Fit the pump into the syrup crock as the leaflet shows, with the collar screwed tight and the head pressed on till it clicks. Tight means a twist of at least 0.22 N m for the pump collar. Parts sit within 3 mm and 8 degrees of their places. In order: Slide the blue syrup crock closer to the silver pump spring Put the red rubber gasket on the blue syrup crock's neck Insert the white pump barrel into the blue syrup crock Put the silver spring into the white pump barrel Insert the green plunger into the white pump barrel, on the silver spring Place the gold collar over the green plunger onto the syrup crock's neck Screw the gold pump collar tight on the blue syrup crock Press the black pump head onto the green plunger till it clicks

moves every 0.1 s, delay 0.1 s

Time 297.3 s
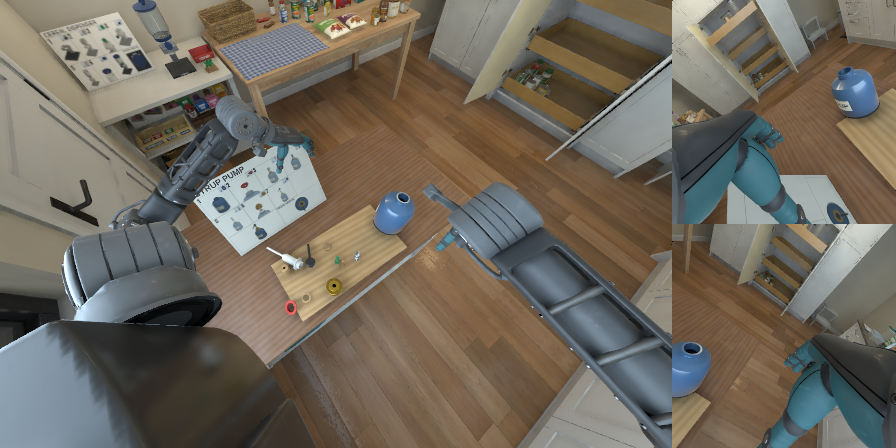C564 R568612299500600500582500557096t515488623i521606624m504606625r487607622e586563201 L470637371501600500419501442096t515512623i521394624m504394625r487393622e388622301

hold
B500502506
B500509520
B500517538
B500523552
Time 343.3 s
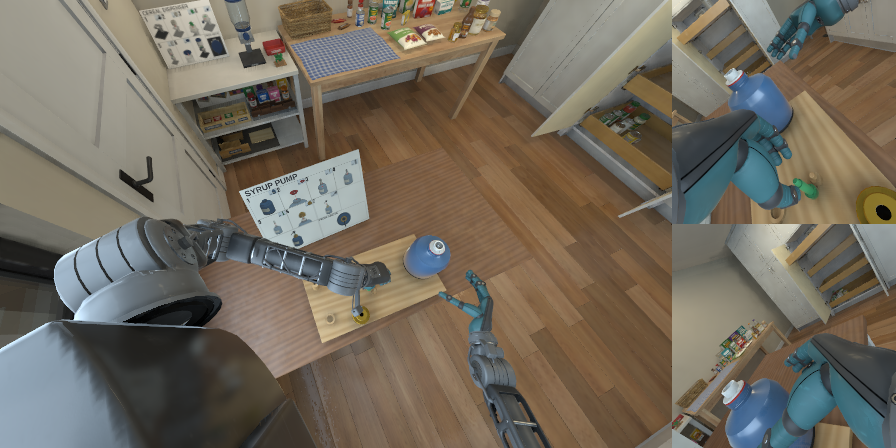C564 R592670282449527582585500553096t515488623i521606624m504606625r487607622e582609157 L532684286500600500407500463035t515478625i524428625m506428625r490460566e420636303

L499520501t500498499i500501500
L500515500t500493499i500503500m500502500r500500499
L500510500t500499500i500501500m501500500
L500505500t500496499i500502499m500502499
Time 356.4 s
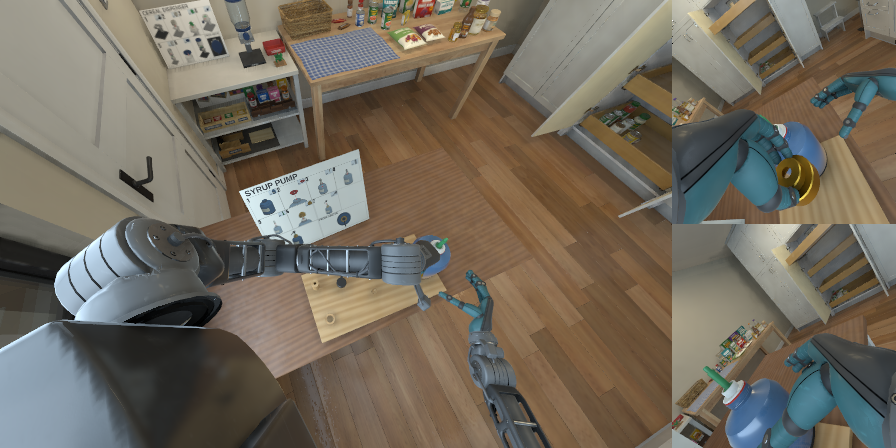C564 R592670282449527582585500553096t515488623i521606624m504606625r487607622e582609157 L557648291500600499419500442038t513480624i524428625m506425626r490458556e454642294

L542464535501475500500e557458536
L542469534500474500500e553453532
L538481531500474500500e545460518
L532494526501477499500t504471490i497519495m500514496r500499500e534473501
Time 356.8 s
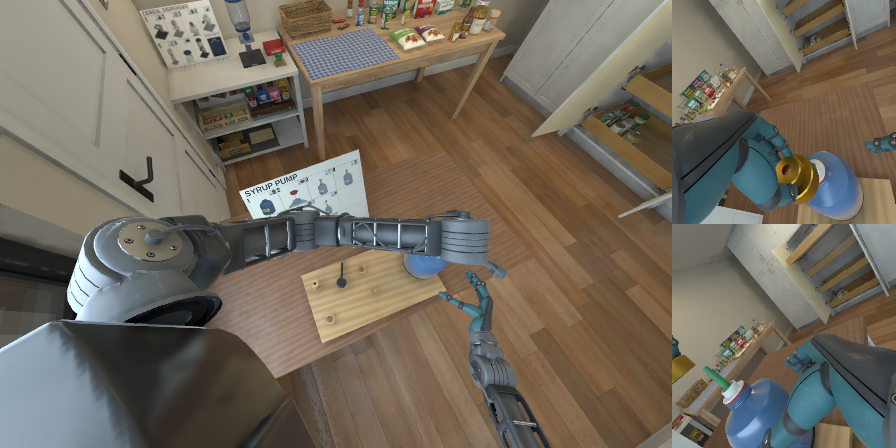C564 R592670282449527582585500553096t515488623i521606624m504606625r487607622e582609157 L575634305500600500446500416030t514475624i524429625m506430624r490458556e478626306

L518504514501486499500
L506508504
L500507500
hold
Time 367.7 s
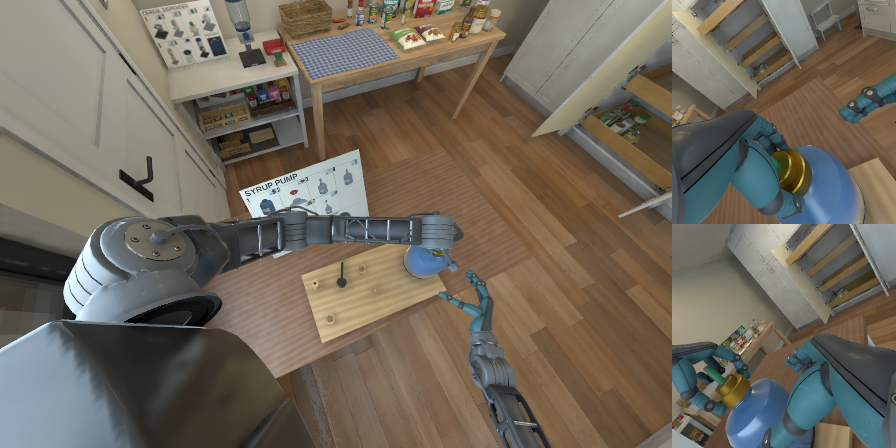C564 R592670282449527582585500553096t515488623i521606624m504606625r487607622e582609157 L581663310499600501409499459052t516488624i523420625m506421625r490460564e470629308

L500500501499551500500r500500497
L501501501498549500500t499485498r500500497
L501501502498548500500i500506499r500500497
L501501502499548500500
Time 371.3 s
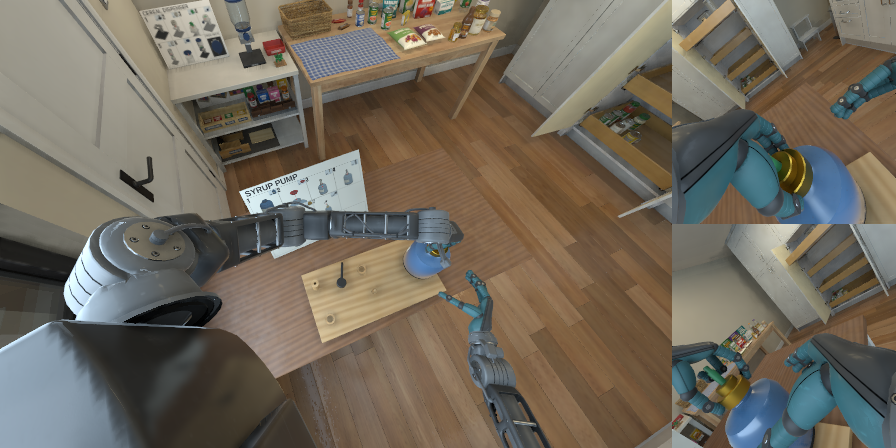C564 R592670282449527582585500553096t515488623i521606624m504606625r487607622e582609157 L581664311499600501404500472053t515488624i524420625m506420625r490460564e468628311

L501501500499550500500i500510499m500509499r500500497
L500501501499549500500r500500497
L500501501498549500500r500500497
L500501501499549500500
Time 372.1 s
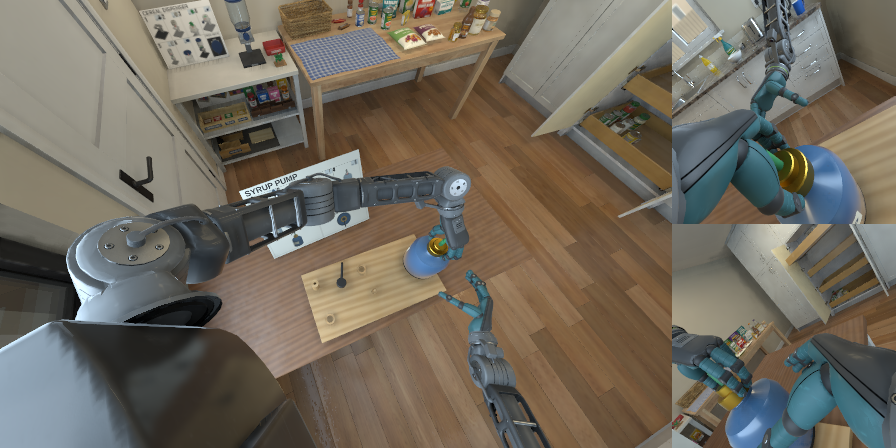C564 R592670282449527582585500553096t515488623i521606624m504606625r487607622e582609157 L582663310501600500460500592052t517488625i525420626m506422625r490459557e486609317

L500500501500488501500t499503500i500497500m500497500
L500501501501464501500t499505500i500496500m500495500e464518518
L498501499500453500500t499513500i499487500m500487500r500500503e454528514
L498500498500451499500t499509500i499489500r500500505e459538495
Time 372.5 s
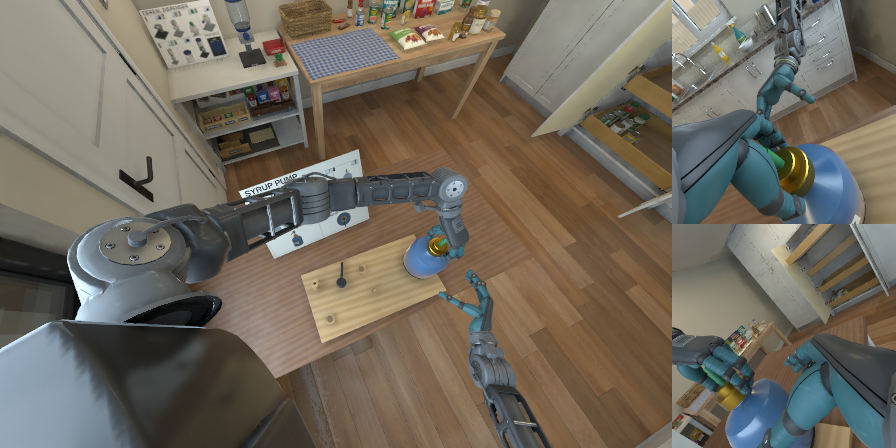C564 R592670282449527582585500553096t515488623i521606624m504606625r487607622e582609157 L582664311499600501437499578060t516492625i525416626m506417626r490460559e484610319

L500500499500450499500i499493500r500500505e468540482
L500500500500449500500
L500499501501449500500t500499500i500501500m500502500r500500502e484523482
L500499501501448500500t500497500i500503500
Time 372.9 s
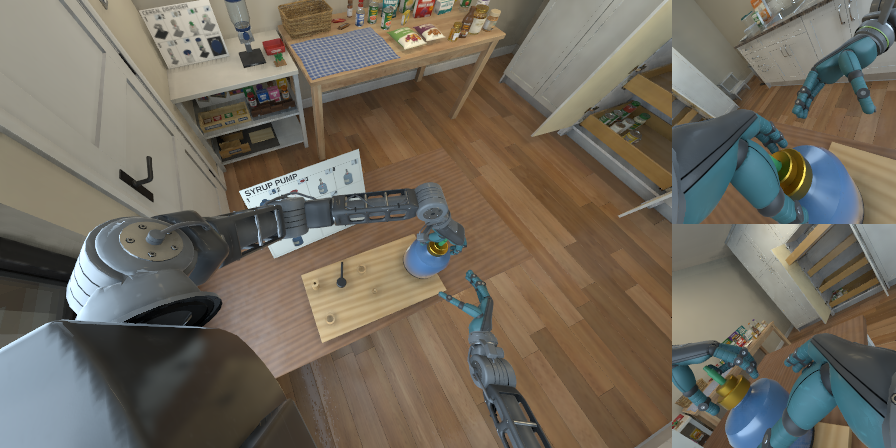C564 R592670282449528581585500553096t515488623i521606624m504606625r487607622e582609157 L581664311499600500401499515077t515500625i524407626m506407626r490460565e469625315

L500500499501445499500
L500500499501442500500i500499500
L500500499501440500500t500494500i500502500m500504499r500500499
L501500499501439500500t500498500i500500499m500501500r499500500
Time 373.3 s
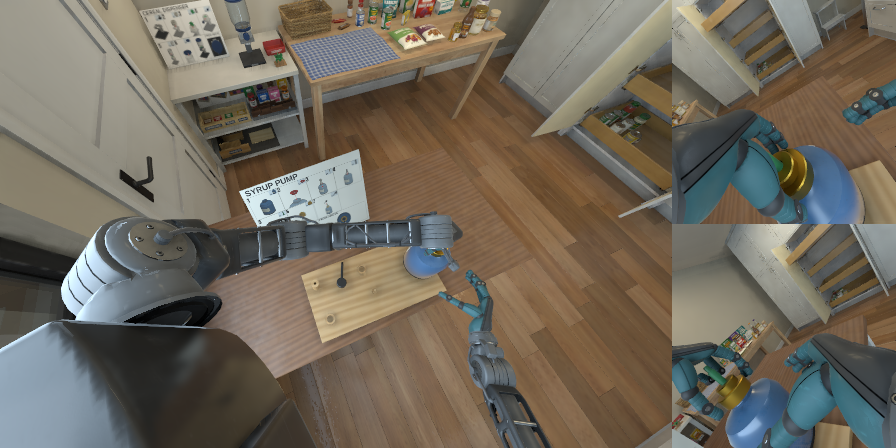C564 R592670282449527581585500553096t515488623i521606624m504606625r487607622e582609157 L581663311500600499422499438073t515497625i524408626m506410626r490460566e470633303

L501500498501439501500t500493500i500504500m500504500r500500499e542490466
L500499498502455501500t500502500i500501500m500498500r500500501e535484484
L500498499502479501500
Li500499500
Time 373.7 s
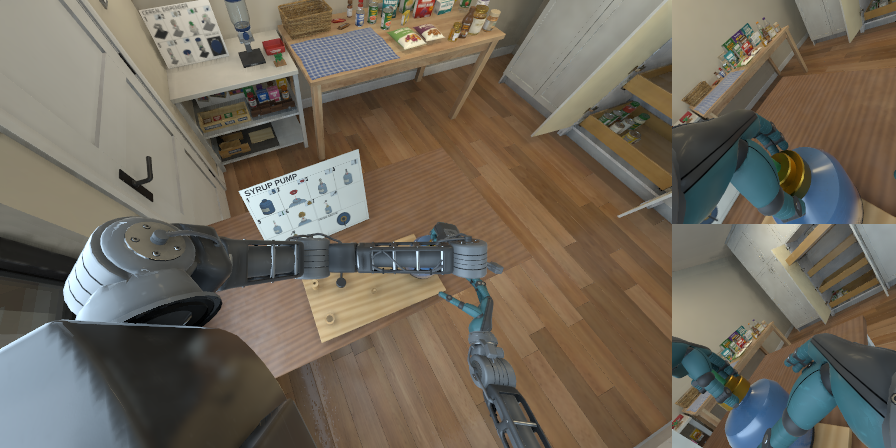C564 R592670282449527582585500553096t515488623i521606624m504606625r487607622e581609157 L581663311501600500483500401067t515493625i524411626m506412625r490460566e484630290

hold
hold
hold
L500500500500503501500t500494500i500506500m500507500
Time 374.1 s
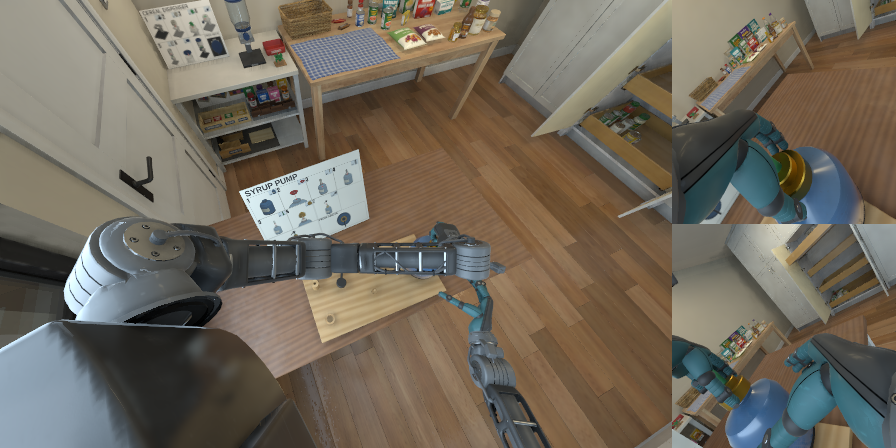C564 R592670282449527582585500553096t515488623i521606624m504606625r487607622e582609157 L581663310501600500485500401070t515496625i524410626m506410625r490460566e486630290

L500501500500509501500t500490500i500511500m500512500
L500501500500528500500t500490500i500511500m500512500
L500501501500548500500t500490500i500511500m500512500e465505539
L499501501499557500500t500500499i500500499m500501500e462496552
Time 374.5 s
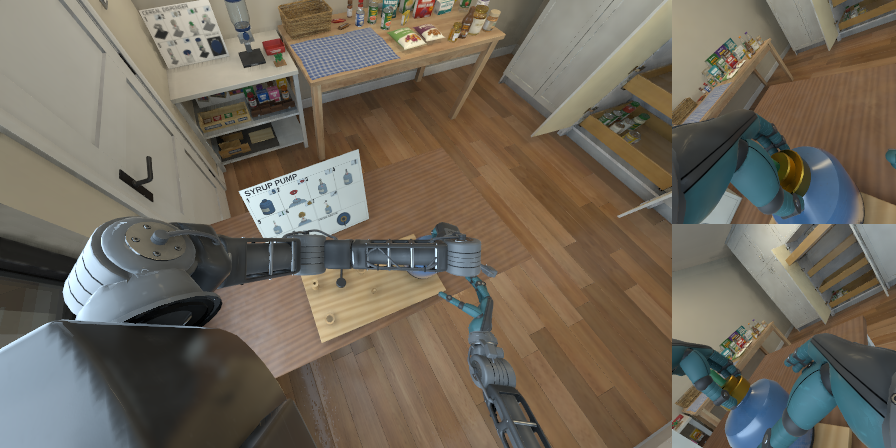C564 R592670282449528581585500553096t515488623i521606624m504606625r487607622e581609157 L581664310500600500457500410053t515488625i524420626m506420625r490460566e482631293

L499501501499559500500t499494499i500501499m500502499r500500498
L499501501499557500500t499487498i499503499m500503498r500500497
L499500501499555500500t499485499i499505500m500505499
L500500502499552500500t499484499i499508500m500508499r500500497
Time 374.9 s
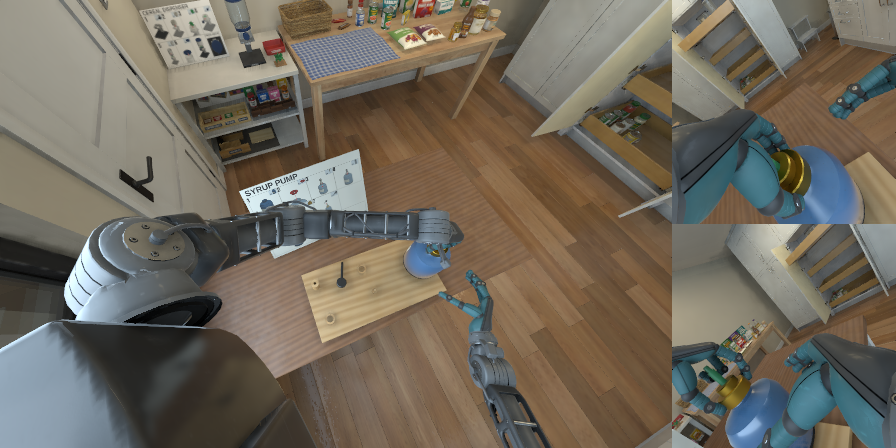C564 R592670282449527582585500553096t515488623i521606624m504606625r487607622e582609157 L581664310499600501407500463052t516488624i524421625m506420625r490460564e469628311

L501500502498549500500r500500497
L501500502498548500500t498485498
L501500502499547500500t498486498r500500497e522478508
L501500502499546499500t498488499i500505500m500506499
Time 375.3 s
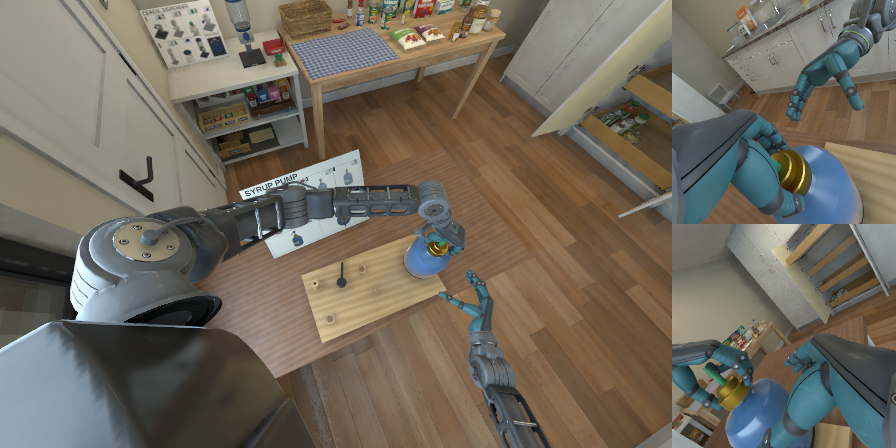C564 R592670282449527582585500553096t515488623i521606624m504606625r487607622e582609157 L581664310499600500410499543051t516488625i524422626m506421625r490460561e470620320

L502500502499534499500t499495500i500502500m500502500r500500499
L502500502499517500500t500501500i500499500m500499500r500500502
L501500501500491501500t500502500i499497500m500497500
L500500501501467500500t499504500i499496500m500495500
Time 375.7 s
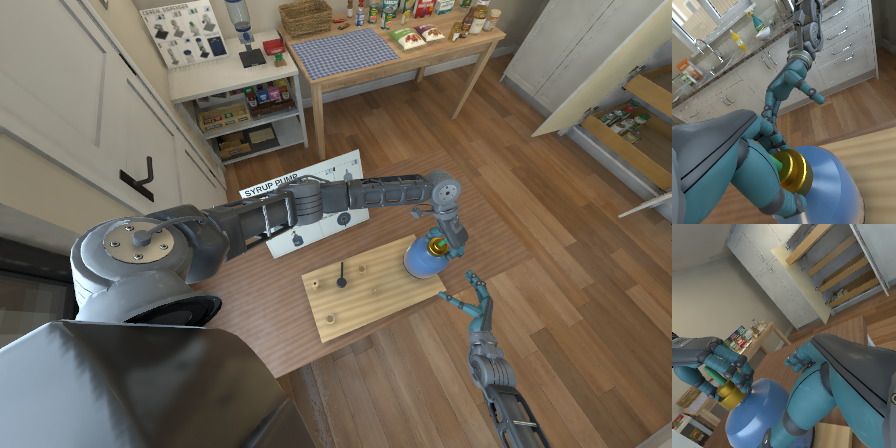C564 R592670282449527582585500553096t515488623i521606624m504606625r487607622e582609157 L582664310500600500432500573054t518490625i524420626m506420625r490460560e479614319

L499501500501455500500t498512500i499486500m500487500r500500502e470522499
L499500500500453500500t498509500r500500503
L500499500500453499500i500492500r500500504e484520488
L500499501501452499500
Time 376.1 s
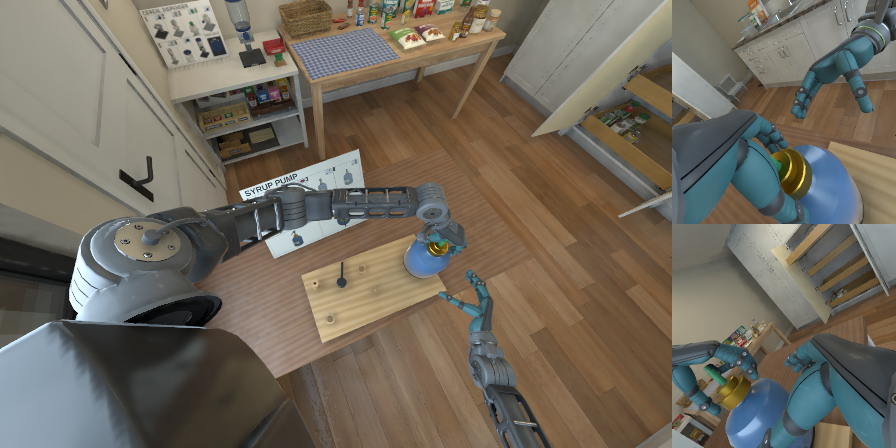C564 R592670282449528581585500553096t515488623i521606624m504606625r487607622e582609157 L581664311499600500402499518077t515499625i523407626m506408625r490460563e469621319

L500500499501450500500t500497500i501503500m500503500r500500502
L500500499501449500500m500503500
L500500499501449500500
L500500499501448500500t500498500i500499500m500501500
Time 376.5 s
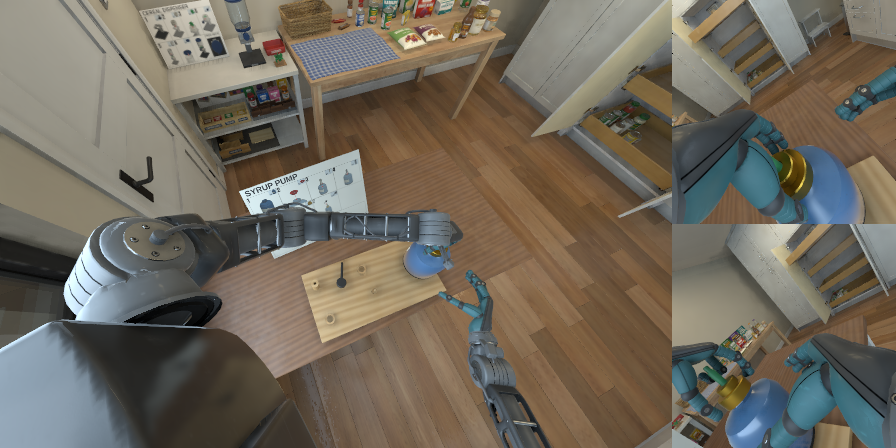C564 R592670282449528581585500553096t515488623i521606624m504606625r487607622e582609157 L581664311500600500410500456073t515498625i524409626m506410625r490460566e469628310

L500500499501448500500t500493500i499502500m500504500r500500498
L500500499501448500500t500499500i499499500m500501500r500500501e537495467
L500500499501458501500t500495500i500503500m500503500r500500499
L500499499501478501500t500503500i500501500m500498500r500500501
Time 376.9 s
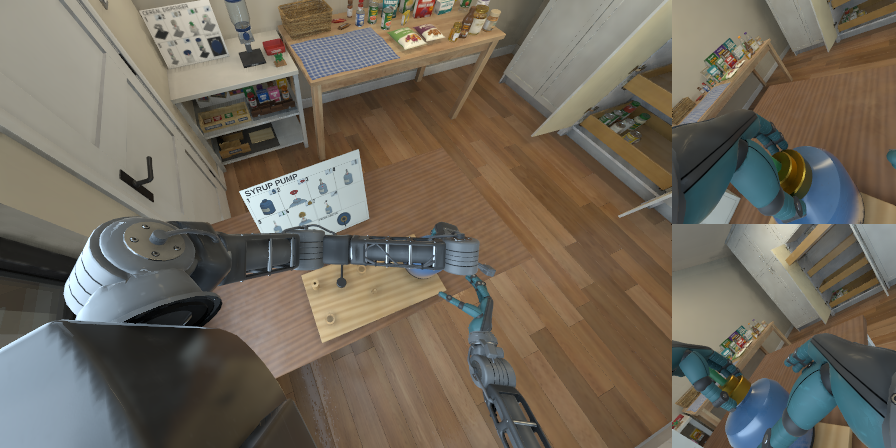C564 R592670282449527582585500553096t515488623i521606624m504606625r487607622e582609157 L581664311501600500473500404068t515493625i523409626m506412625r490460565e481630296

hold
hold
hold
hold
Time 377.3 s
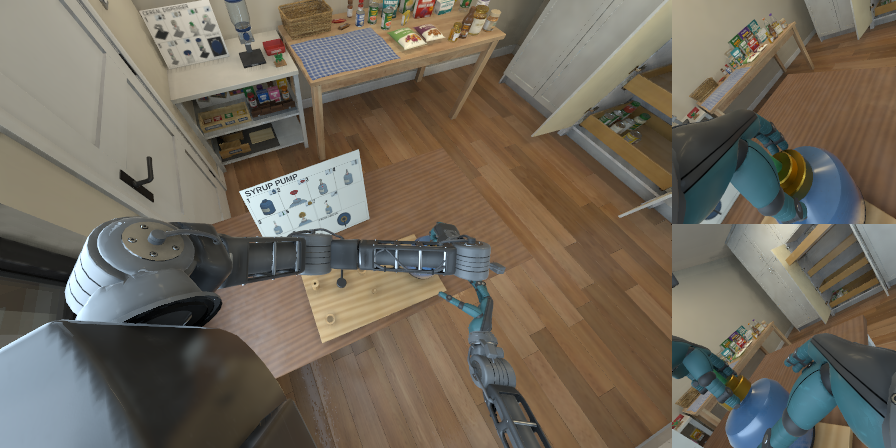C564 R592670282449527582585500553096t515488623i521606624m504606625r487607622e582609157 L581664310501600500484500401070t515496625i523411626m506411625r490460566e486629292

hold
L500501499
hold
hold
hold
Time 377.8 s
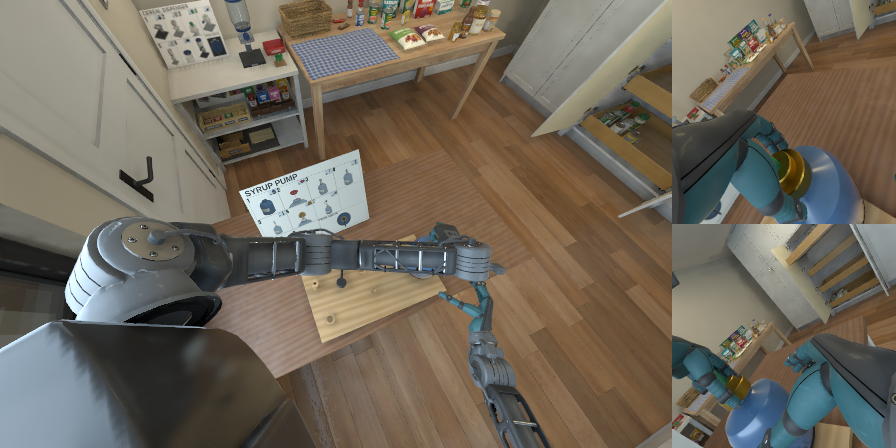C564 R592670282449527582585500553096t515488623i521606624m504606625r487607622e582609157 L581664310500600500484500401070t515496625i523411626m506411625r490460566e486629292

L500500501500503500500t500491500i500508500m500511500
L500500501500509500500t500490500i500510500m500512500
L500501501499529501500t500490500i500510500m500512500
L500501501499549501500t500491500i500511500m500508500
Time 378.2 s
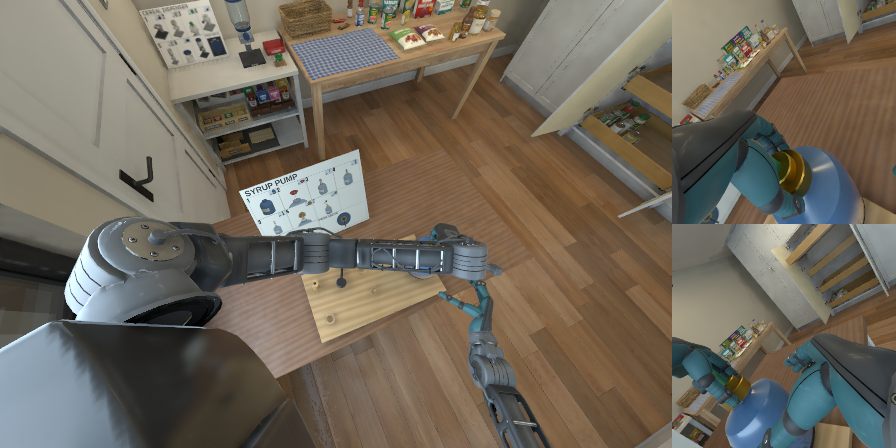C564 R592670282449527581585500553096t515488623i521606624m504606625r487607622e582609157 L581664310500600500473500404054t516488625i523419626m506419626r490460566e484629293

L499501501499558500500t499499499i500500499m500502499e461501540
L499501500499560500500t499493499i500501499m500503499r500500498
L499501500499558500500t499487498i499503499m500505498r500500497
L500501501499555499500t499486499i499505500m500506499
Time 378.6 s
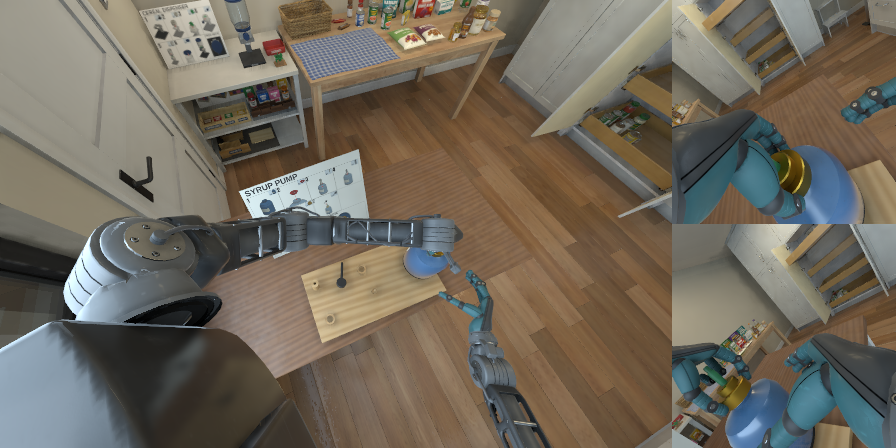C564 R592670282449527582585500553096t515488623i521606624m504606625r487607622e582609157 L581664310499600500410499455053t516488624i524421625m506421625r490460565e471629308

L500501502499552499500t499484498i499508499m500509498r500500497
L501500502499549500500r500500497
L501500502499548500500i500507499
L501500502499549500500t498485499i500506500m500508499r500499497
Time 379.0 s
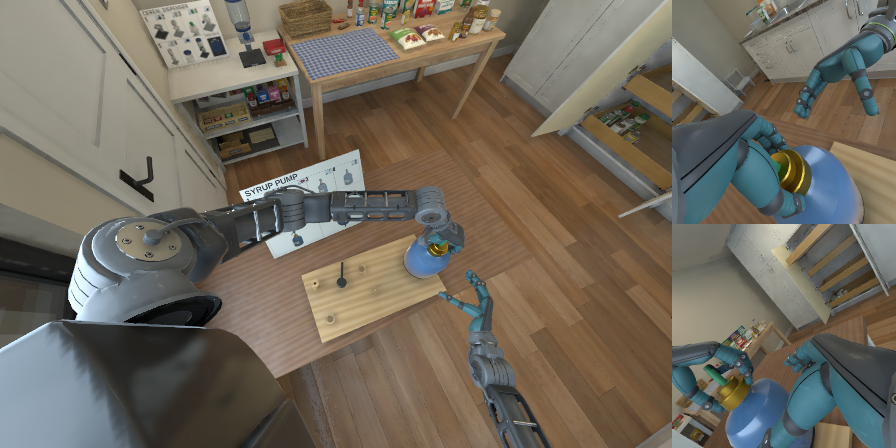C564 R592670282449527582585500553096t515488623i521606624m504606625r487607622e582609157 L581664310500600501402499520051t517488624i523422625m506422625r490460561e468622318

L501500502499548500500t498487499i500505500m500507499
L502500502499537500500t499494500i499502500m500503500r500500499
L502500501499520500500t500501500i499500500m499500500r500501502
L500500501500493500500t499502500i499498500m500498500e495500504
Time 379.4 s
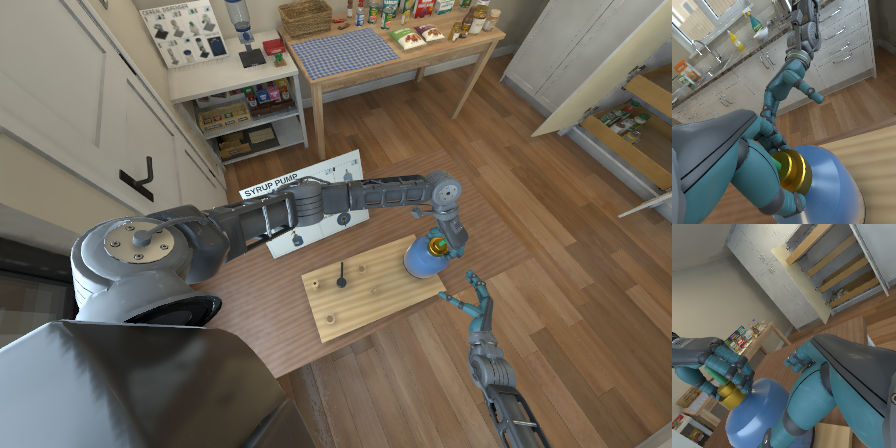C564 R592670282449527582585500553096t515488623i521606624m504606625r487607622e582609157 L582664310500600500437500577052t518489625i524421626m507421625r490459559e480614319

L500501501500468500500t499504500i500496500m500496500
L499501500500454500500t498510500i500487500m500488500r500500502e468527496
L499500500500450500500i500486500m500488500r500500503e473534483
L500500499500449500500t498506500i500491500r500500504
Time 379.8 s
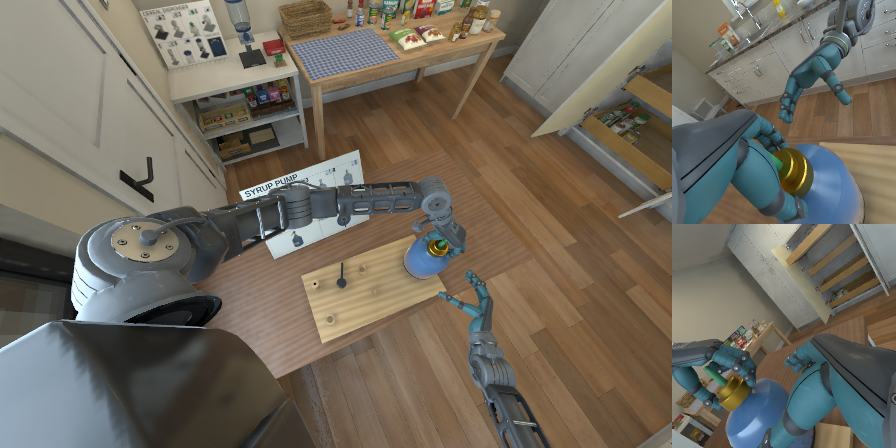C564 R592670282449527581585500553096t515488623i521606624m504606625r487607622e582609157 L582664311500600500408500540069t517496625i524412626m506413626r490460562e472619319

L500499501501450500500
L500499501501449500500t499499500i500499500m500501500r500500502
L500500499501448499500t500494500i500502500m500504500
L500500499501447500500t500497500i500503500m500502500r500500501
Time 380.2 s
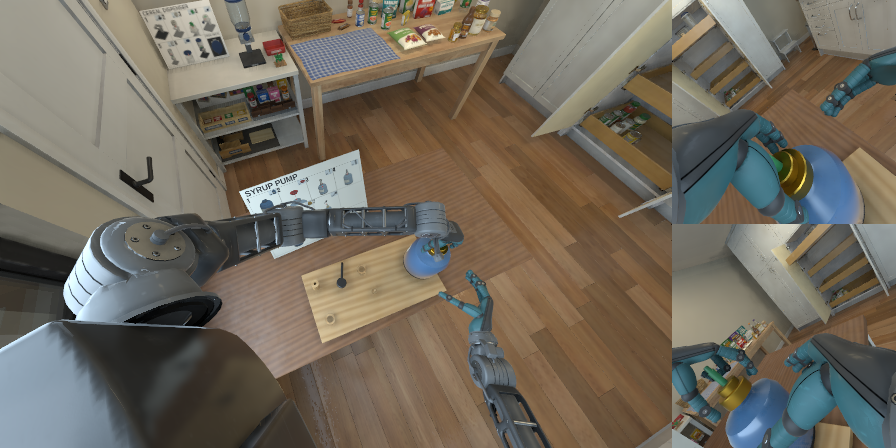C564 R592670282449527581585500553096t515488623i521606624m504606625r487607622e582609157 L581664311500600499406499467077t515499625i524406626m507408625r490460565e468629311

L499500499501447500500t500498500m500501500e525503474
L500499500501447501500t500499500i500499500m500501500
L500499501502447501500t500493500i500502500m500504500r500500499
L500500498501456501500t499500500i500499500m500501500r500499500
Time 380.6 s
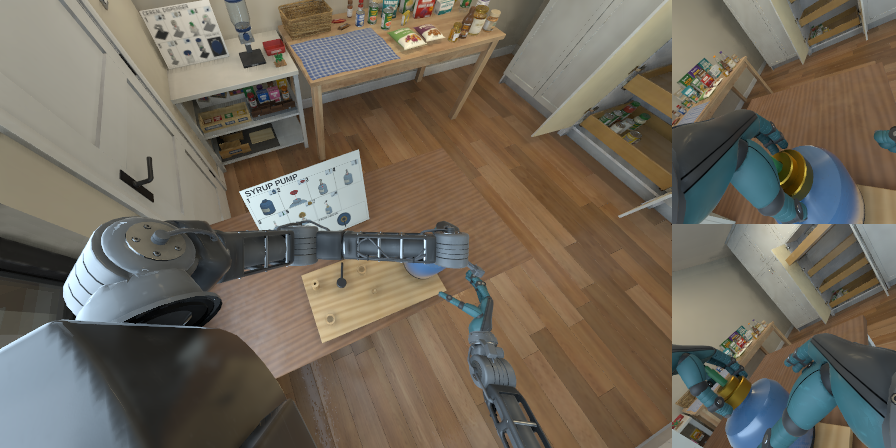C564 R592670282449527582585500553096t515488623i521606624m504606625r487607622e582609157 L581664311501600499456499410071t515496625i524408626m507411625r490460566e477631299

L500500498501477501500t500495500i500503500m500502500r500500499
L499500500501493501500t500504500i500501500m500498500r500500501
Lm500498500
hold
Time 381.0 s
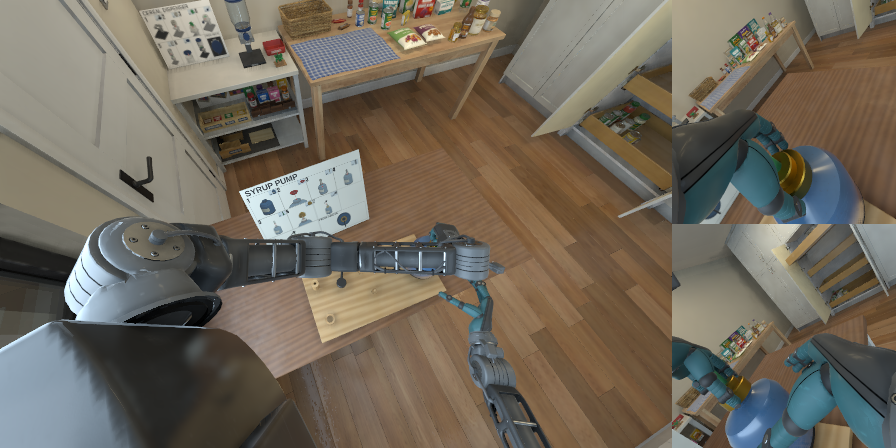C564 R592670282449527582585500553096t515488623i521606624m504606625r487607622e582609157 L581664311501600500485500401067t515494625i524410626m507412625r490460566e486629291

L500500500500502500500t500491500i500509500m500512500
L499500501500504500500i500510500m500512500
L498500501500516501500i500510500m500512500e487503514
L499501501500537501500t500503500i500511500m500501500
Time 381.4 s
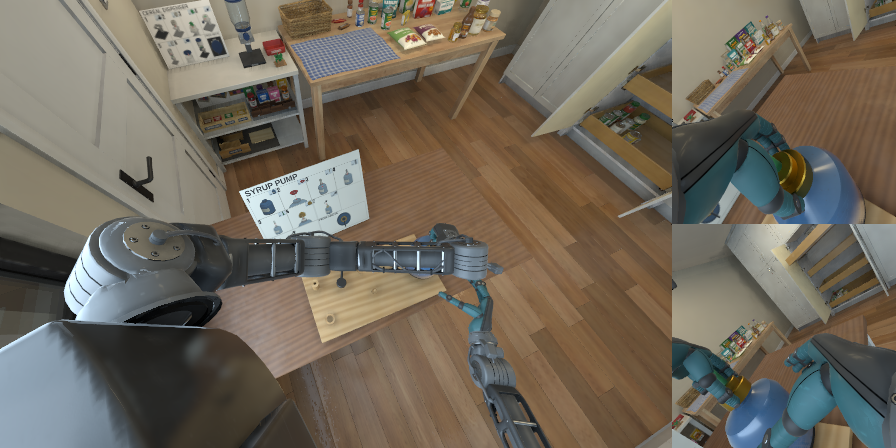C564 R592670282449527581585500553096t515488623i521606624m504606625r487607622e582609157 L581664311500600500479500402055t515489625i524419626m507420626r490460566e485630291

L499501501499553500500t499500499i500501499m500502499
L499501500499559500500t499492499i500501499m500504498r500500498e463498540
L500501499499559500500t500486499i499504499m500506498r500500497
L501500499499557500500t501487499i499507500m500506499
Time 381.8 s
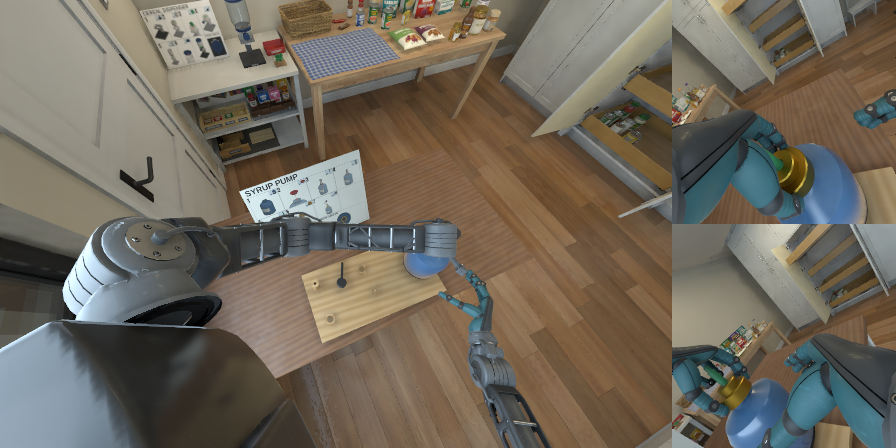C564 R592670282449527582585500553096t515488623i521606624m504606625r487607622e582609157 L581664311499600501418500443052t515488624i524420625m506422625r490460565e472631305

L501500499498554500500t501486499i499510500m500509499r500500497
L501500499498551500500i499510499r500500497
L500501499498549500500t501488499
L500501499498549500500t501489499i500509499r500500497
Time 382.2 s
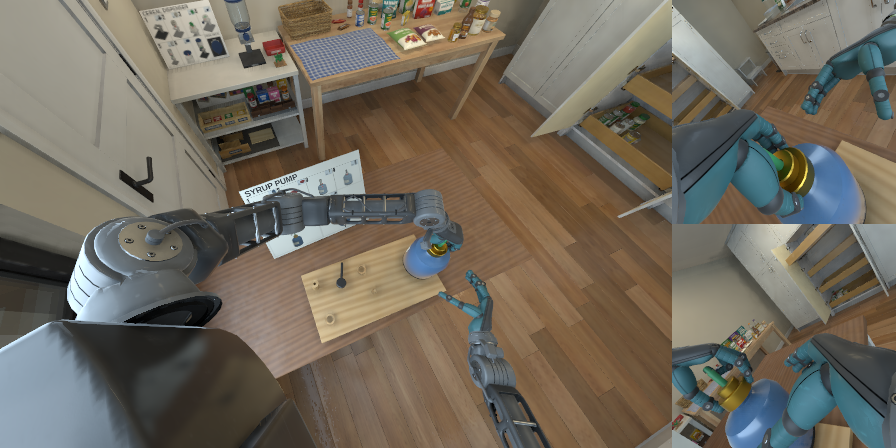C564 R592670282449527582585500553096t515488623i521606624m504606625r487607622e581609157 L581664311499600501400499508051t515487625i523420626m506422625r490460562e467623317

L499501499498549500500t501490499i500507499m500507499
L499500499499543500500t500494499i500504499m500504499r500500499
L499500499499528500500t500499500i499501500m500501500r500500501
L499500500499505501500t500502500i499499500m500498500r500500502e505495502
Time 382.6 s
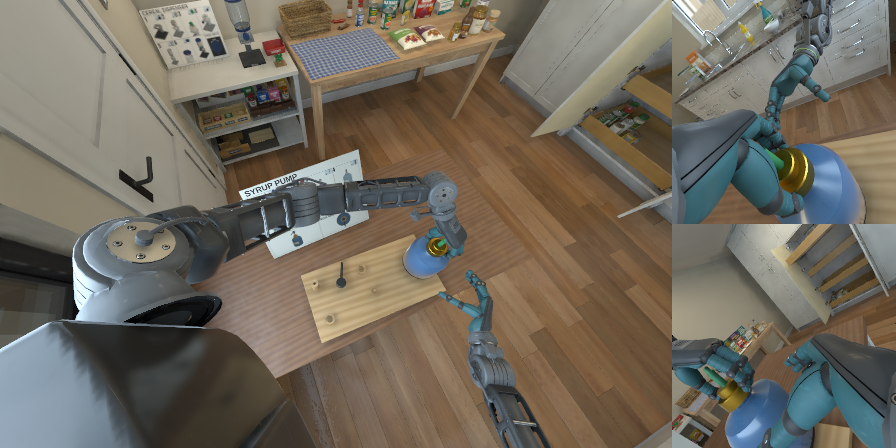C564 R592670282449527582585500553096t515488623i521606624m504606625r487607622e581609157 L582664311501600500432500573051t515488624i524420625m506422625r490460559e477616319

L498500500500478501500t500504500i500496500m500496500
L498501500501460501500t501507500i500492500m500491500r500500502e470520501
L498501500500453500500t500511500i500486500m500485500r500500503
L500500500500452499500t500508500i500490500m500487499r500500504e478521490
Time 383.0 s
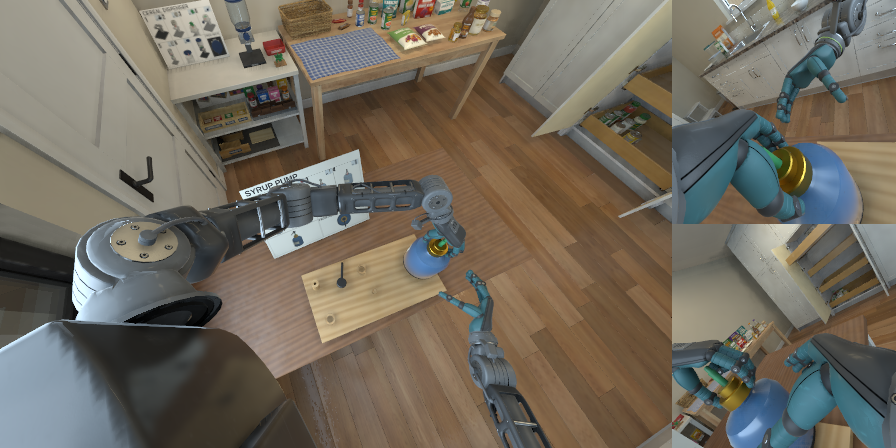C564 R592670282449527581585500553096t515488623i521606624m504606625r487607622e582609157 L581664311499600500410499544064t515493625i523413626m506415626r490460562e473618320

L500499500501452499500i500496500m500494500
L500499499501451500500t500498500i500504500m500504500r500500503
L500499499501450500500m500505500
L500500499501448499500t500498500i501500500m500501500r500500501
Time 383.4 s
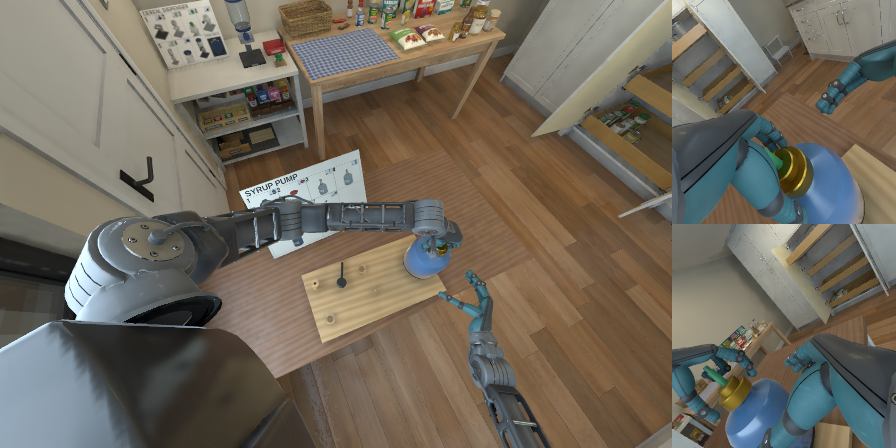C564 R592670282449528581585500553096t515488623i521606624m504606625r487607622e582609157 L581664311499600500403499474075t515498625i523408626m506408626r490460566e467626314

L500500499501448499500t501493500i500502500m500502500r500500499
L500500500501448500500t500498500i500501500r500500499
L500500500501448501500t500494500i500504500m500504500r500500498
L500500499501450501500t500503500i500501500m501500500r500500501
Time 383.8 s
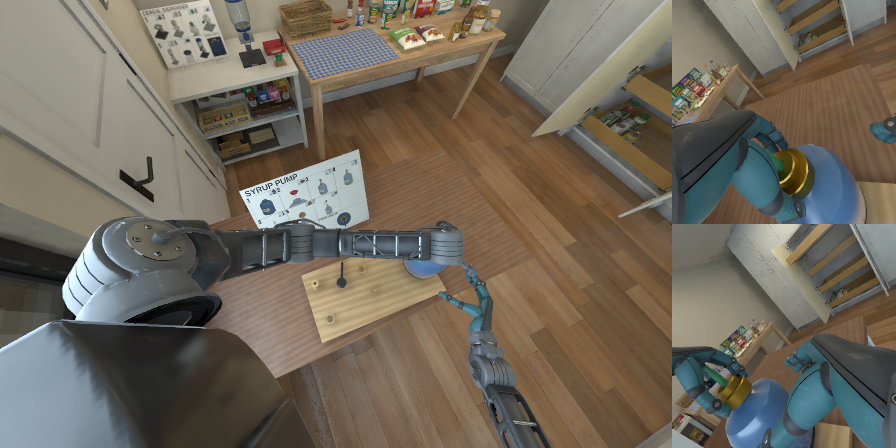C564 R592670282449527581585500553096t515488623i521606624m504606625r487607622e582609157 L581664311501600500448500415068t515493625i524410626m506411625r490460565e475632300

L500500498501467501500m500499500r500500501
L500500498500487501500i500499500
hold
hold
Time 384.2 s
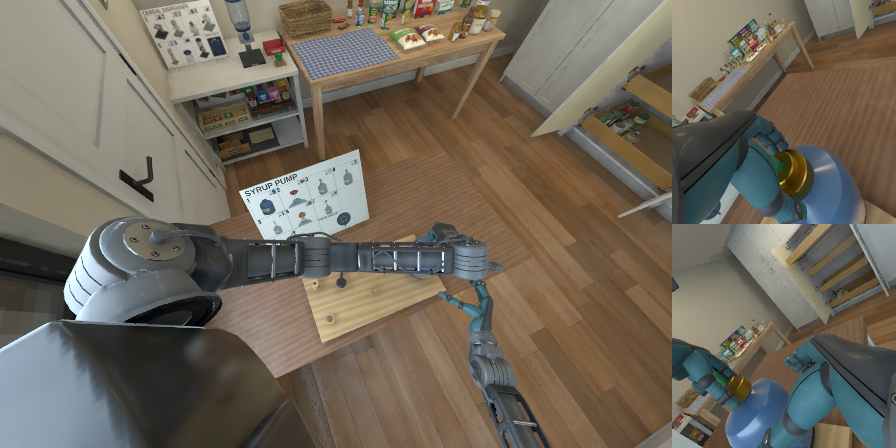C564 R592670282449527582585500553096t515488623i521606624m504606625r487607622e582609157 L580664311501600500485500401070t515496625i524411626m506410625r490460566e485630290

hold
Rt500497499i500504498m500501499
Rt499490495i500512494m500508496r500504498
Rt499483490i500519488m500514491r500508495
